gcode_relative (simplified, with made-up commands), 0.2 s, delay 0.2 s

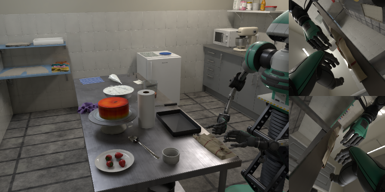R 422 -91 894, 99 10 10, -10 99 -1, 40, tips 15 19 124, 21 75 125, 4 74 125, -13 75 122, -28 77 109. L 415 72 893, 99 5 10, -5 100 1, 40, tips 15 -19 125, 21 -74 126, 4 -74 125, -13 -75 122, -28 -77 109. Base. Camera 1228 1047 1594, -31 -89 -34, -94 33 -1

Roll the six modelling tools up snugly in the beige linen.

T1 G91 G1 X-0.6 Y-0.1 Z0.0 A0.0 B0.0 C0.0 S40.6
T2 G91 G1 X0.0 Y0.0 Z0.0 A0.0 B0.0 C0.0 S39.4
